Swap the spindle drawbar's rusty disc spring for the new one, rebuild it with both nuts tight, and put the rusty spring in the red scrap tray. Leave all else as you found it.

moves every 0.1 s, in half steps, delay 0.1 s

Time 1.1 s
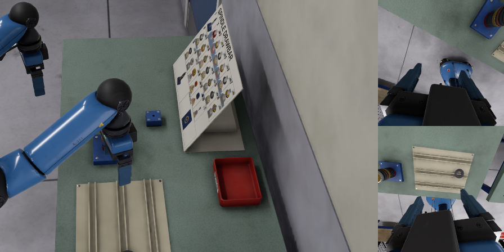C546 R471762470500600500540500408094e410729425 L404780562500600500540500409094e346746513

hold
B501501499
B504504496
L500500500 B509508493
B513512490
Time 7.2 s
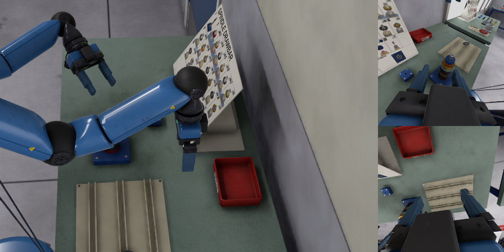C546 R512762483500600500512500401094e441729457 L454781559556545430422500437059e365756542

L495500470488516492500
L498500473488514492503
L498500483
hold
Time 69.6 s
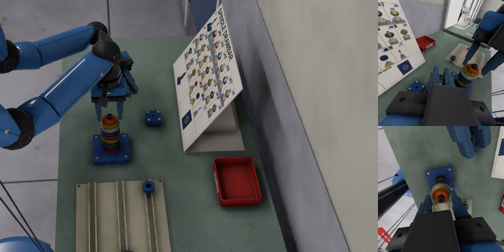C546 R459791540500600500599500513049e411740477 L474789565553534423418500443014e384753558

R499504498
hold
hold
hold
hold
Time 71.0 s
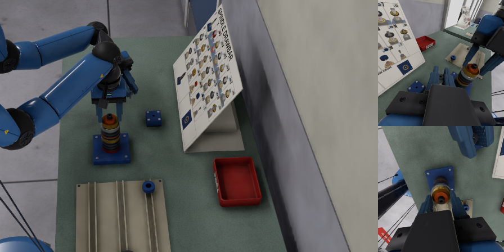C546 R459792540500600500599500513038e411740477 L474789565553534423418500443014e384753558

R499500498500500500467
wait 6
R500498500
R500496500
R500492500
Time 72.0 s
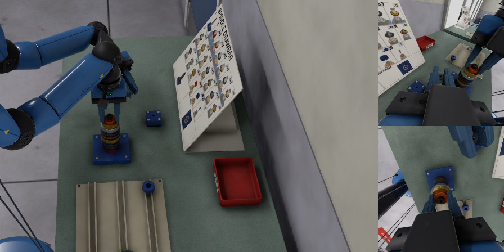C546 R459792540500600500599500513032e411740477 L474789565553534423418500443014e384753559

R500490500
R500488500
R500486500
R498484501
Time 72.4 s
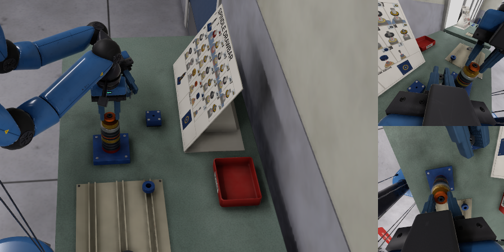C546 R459790540500600500599500513032e411740477 L474789565553534423418500443014e384753558

R498484501
R500486500
R500488500
R500492500
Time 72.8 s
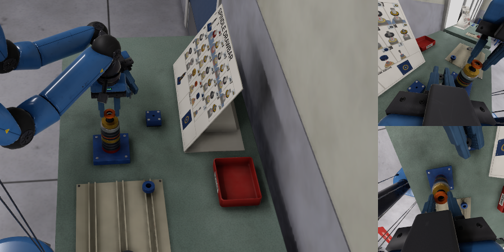C546 R459787540500600500599500513032e411739477 L474789565553534423418500443014e384753558

hold
hold
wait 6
R502496496
R505492490
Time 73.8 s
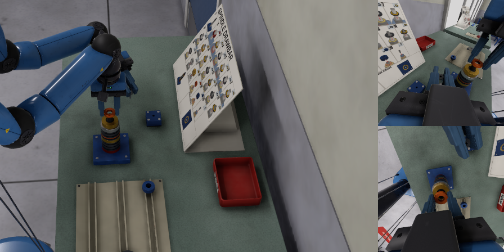C546 R459786540500600500599500513032e411739478 L474789565553534423418500443014e384753558

R514494477
R524500460
R535502443
R543500431
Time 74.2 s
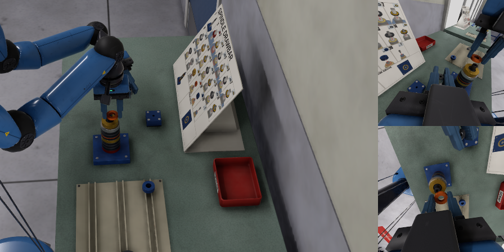C546 R462785535500600500599500513032e412741475 L474789565553534422418500443014e384753559

R544504426
R544512426
R547522427
R549534425
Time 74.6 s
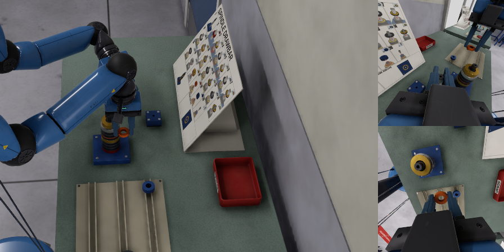C546 R472787519500600501599500513032e414743467 L474789565553534423418500443014e384753558

R547544427
R546548428
R541552435
R535556443
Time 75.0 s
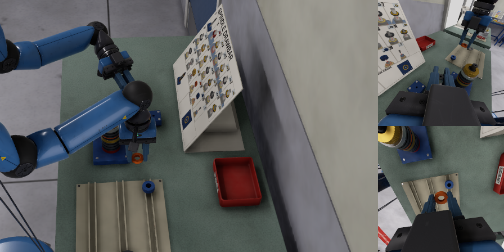C546 R482796503499600500599501513032e416745460 L474789565553534423418500443014e384753559

R529556454
R521552466
R514548477
R510544484
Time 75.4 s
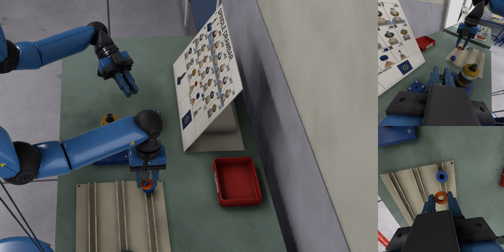C546 R489808492499600500599501513032e418745456 L474789565553534423418500443014e384753558

R508546488
R506548492
R503538495
R500522497
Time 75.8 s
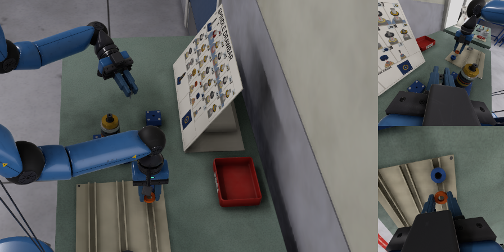C546 R491819489499600500599501513032e421744456 L474789565553534423418500443014e384753558

R499514498
R500510500
R500508500
hold
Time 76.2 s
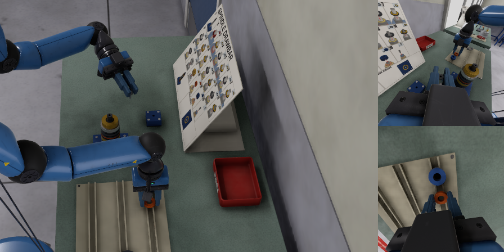C546 R491823489500600500599500513032e421743456 L474789565553534423418500443014e384753558

R500504500
hold
hold
hold
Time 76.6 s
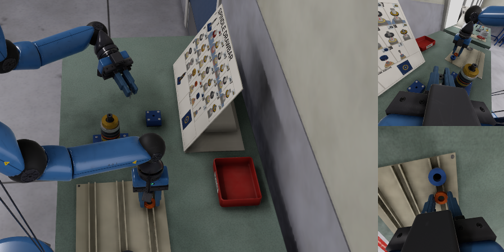C546 R491824489500600500599500513032e422743456 L474788565553534423418500443014e384753558

R500504500500500500515
hold
hold
hold
R500504500
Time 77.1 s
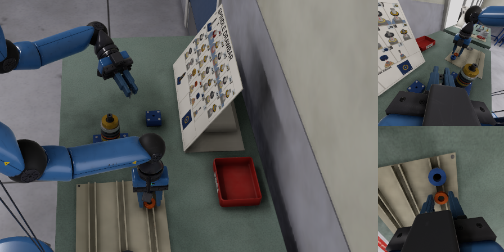C546 R491824489500600500599500513045e422743456 L474789565553534423418500443014e384753558

hold
hold
hold
R498488501500508500500
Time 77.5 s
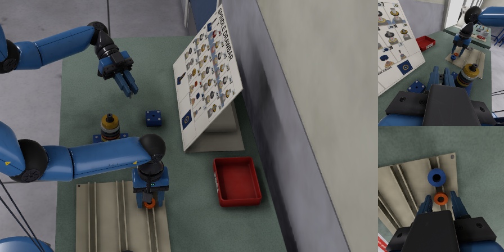C546 R491824489500600500599500513047e422743456 L474789565553534423418500443014e384753559

R500478500500518500500
R500474500500520500500
R499476498500520500500
R502476499500522500500
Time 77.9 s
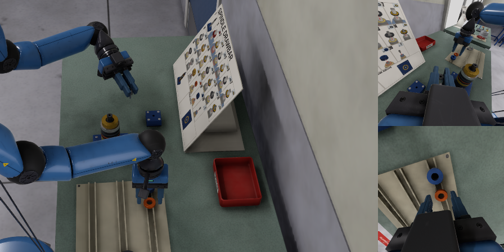C546 R491820489500600500600500501047e421744456 L474789565553534423418500443014e384753559

R502478499500522500500
R500480500500522500500
R498482501500522500500
R498482504500522500500
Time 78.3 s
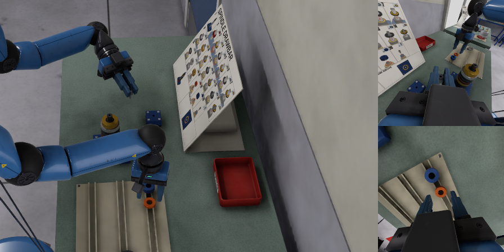C546 R491815489500600500599500484047e420745455 L474789565553534423418500443014e384753559

R498484504500522500500
R497484503500524500500
R495482504500524500500
R495480507500524500500
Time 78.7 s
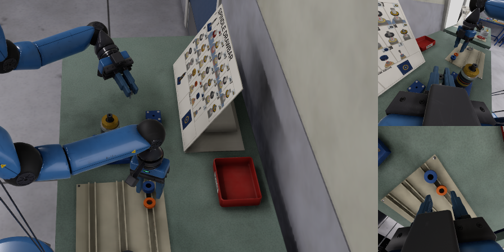C546 R490811490500600500594500466047e419745455 L474789565553534423418500443014e384753558

R494482508501526502500
R495482510501526502500
R495482510500528500500
R494480511500528500500
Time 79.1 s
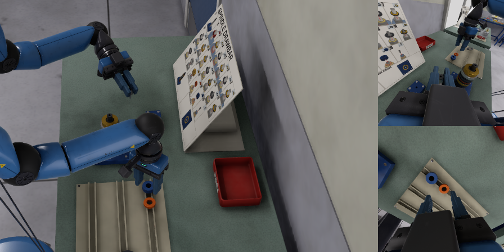C546 R489807492500600501586500448047e418745455 L474789565553534423418500443014e384753558

R491482511498528501500
R491480514500530500500
R492480515500532500506
R490480516500532500500
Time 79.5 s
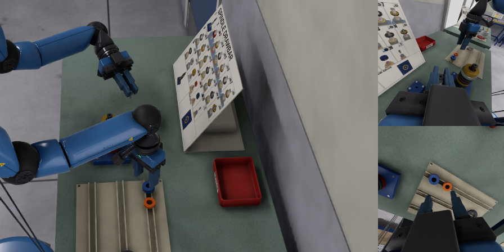C546 R487803495500600501572500430047e418745456 L474789565553534423418500443014e384753559

R489480518500532500500
R486482518500532500500
R485480519500532500500
R484480522500534500500
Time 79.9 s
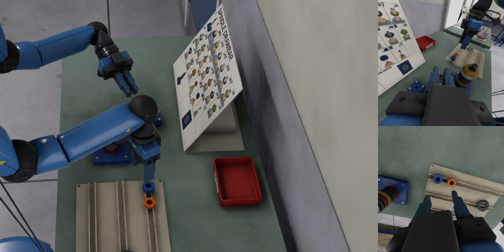C546 R485800498500600500555500416053e417745458 L474789565553534423418500443014e384753558

R486482523500536500500
R486484523501536502500
R486484523501536502506
R484484524500536500500
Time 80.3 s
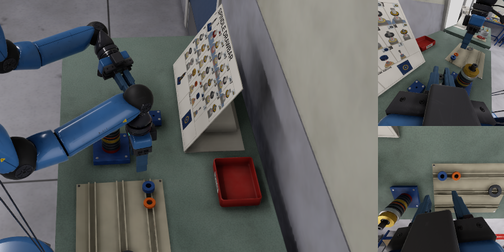C546 R482795504500600500527500404053e416745460 L474789565553534423418500443014e384753558

R483484526500536500511
R483484526500536500500
R483484526500536500500
R481486524500538500500
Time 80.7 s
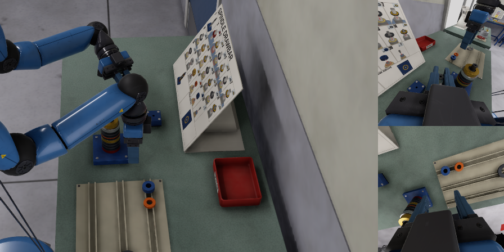C546 R478792510500600500499500400064e415745462 L474789565553534423418500443014e384753558

R481486524500538500500
R483488523500538500500
R484490524501538502500
R486490526501536502500
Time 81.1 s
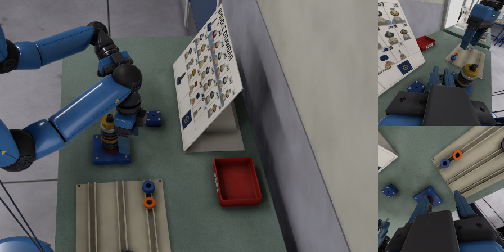C546 R474789516501600500470500405064e414744464 L474789565553534423418500443014e384753558

R486490523500536500500
R484492522500536500500
R486496520500536500500
R487496519500536500500
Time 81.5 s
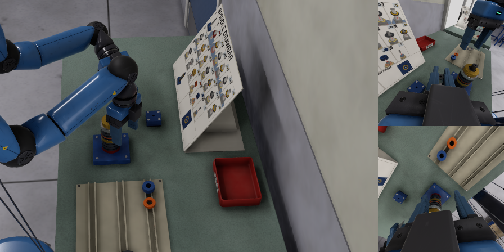C546 R471787521500600500444500417064e414743467 L474789565553534423418500443014e384753558

R487496519500534500500
R487494519500534500500
R487494519500534500500
R487494519500534500500
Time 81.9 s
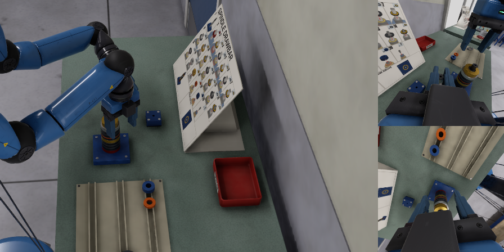C546 R469786525500600500424500435064e413743469 L474789565553534423418500443014e384753558

R487496519500532500500
R487496519500530500500
R486496518500530500500
R486496518500530500500
